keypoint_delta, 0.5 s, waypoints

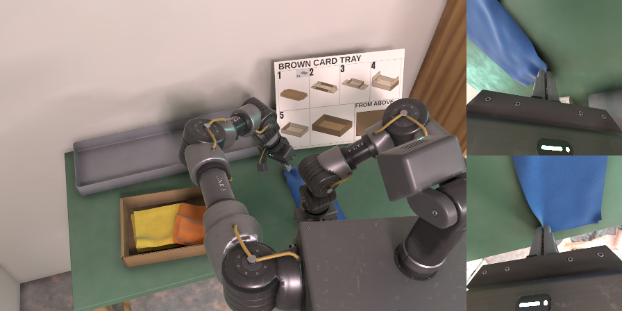R 210 1183 631, 7 100 2, 96 -8 26, 2. L 147 1179 857, 39 92 1, -72 30 63, 2. Base. Camera 1203, -2 79 61, 100 2 0

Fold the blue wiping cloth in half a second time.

R495499500489501496512499502 L500503500502499497495502503 B500500500
